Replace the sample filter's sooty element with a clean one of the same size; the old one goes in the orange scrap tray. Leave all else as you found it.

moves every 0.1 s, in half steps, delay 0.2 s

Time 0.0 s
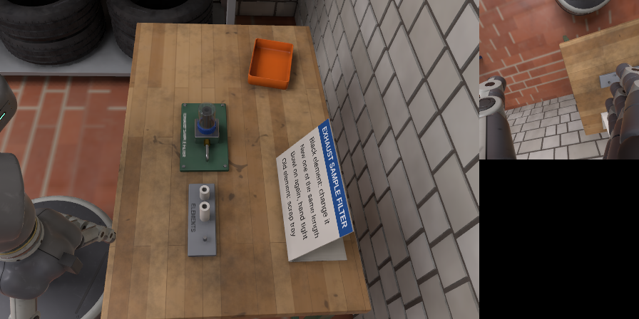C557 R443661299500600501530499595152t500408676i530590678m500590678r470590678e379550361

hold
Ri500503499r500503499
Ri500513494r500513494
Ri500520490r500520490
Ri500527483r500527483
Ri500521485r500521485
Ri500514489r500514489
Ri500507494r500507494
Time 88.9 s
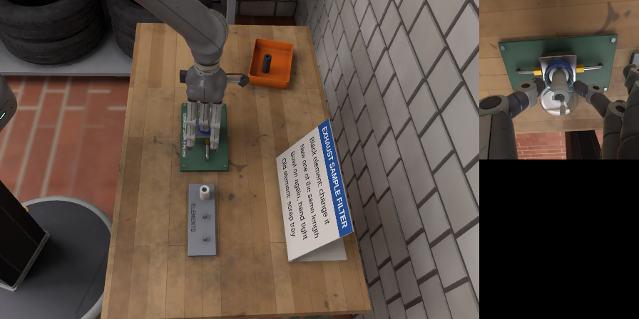C557 R492716427500600499483499401039t500467675i530599675m500530677r470603674e417583417

R500496503500600500500
R500496503500592500500
R500496503500584500500
R500496500500570500500
R500496500499558499500
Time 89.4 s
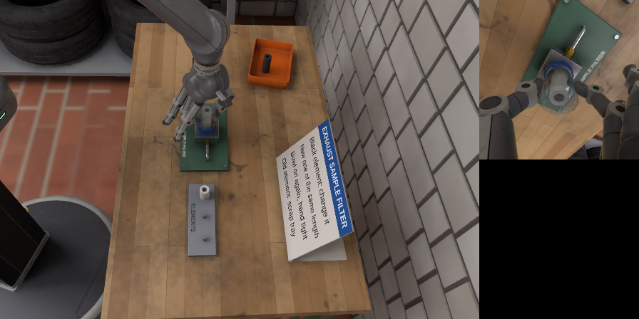C557 R492716427499600499410499457039t500467675i530599675m500530677r470603674e413588427

R500496500499548499500
R500496500501538499500
R499496499501522499500
hold
hold
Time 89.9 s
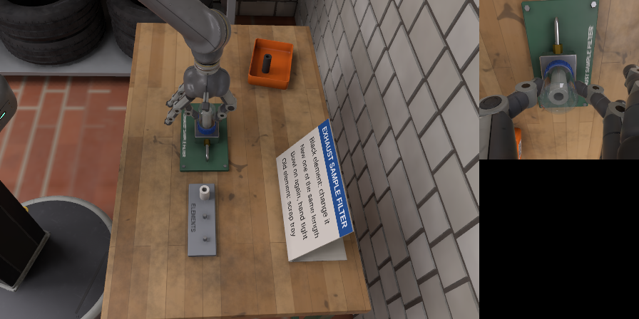C557 R492716428499600500400499508038t500468675i530599675m500529677r470603674e410591433

Rt500521493i500499500m500468487r500504497
R500494497t500507498m500488497r500502499
R500492497t500499500i500501500m500501500r500501500
R500488497t500498500i500501500m500502500
R500474500t500497500m500502500
R500456500t500496500m500502500r500499500
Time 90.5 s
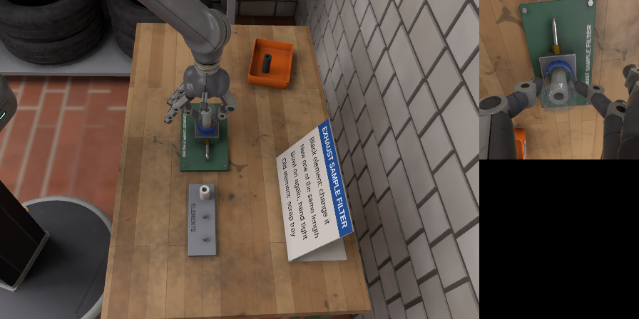C557 R492715427499600500401499510042t500466675i530599675m500532678r470602674e410591433

R499432499t500488500i500512492m500512499r500511493
R499412499t500480500i500514491m500524499r500514491
R497408500t500474501i500515490m500526500r500513491
R499416499t500477500i500515489m500522500r500508494
R499438501i500511491m500512500r500507494
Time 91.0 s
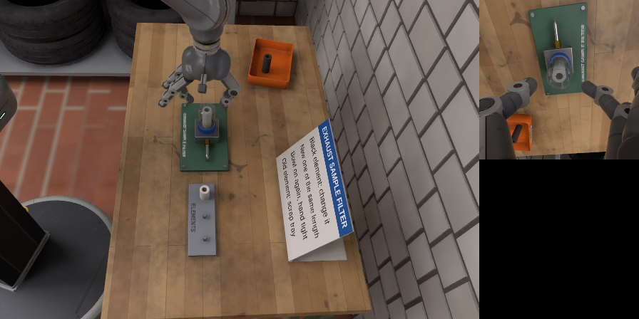C557 R492697427500600500401500512074t500452676i530610668m500549678r470613667e405584431

R499460501i500508494r500506495
R500482500r500505496
Rr500505496
Rr500504496
hold
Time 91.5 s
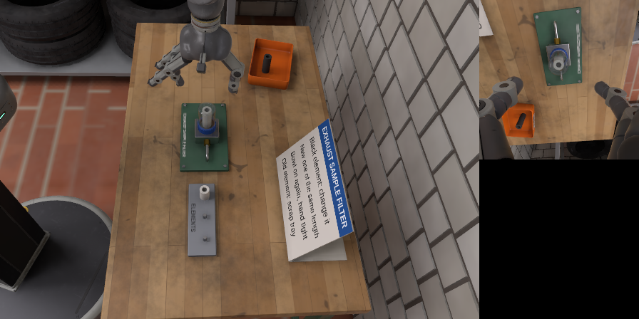C557 R492685427500600500401500512108t500433676i530624657m500565678r470621660e400577428

hold
hold
hold
hold
hold
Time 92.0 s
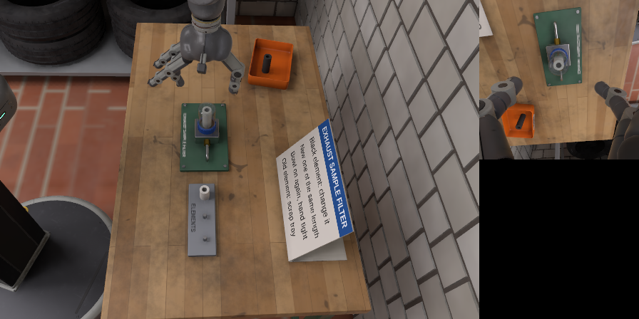C557 R492685427499600500401499512109t500433676i530624657m500565678r470625657e401578428

hold
hold
hold
hold
hold
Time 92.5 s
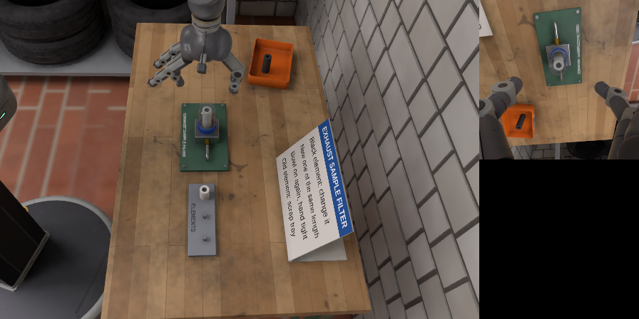C557 R492685427499600500401499512109t500433676i530624657m500565678r470625657e401578428

done
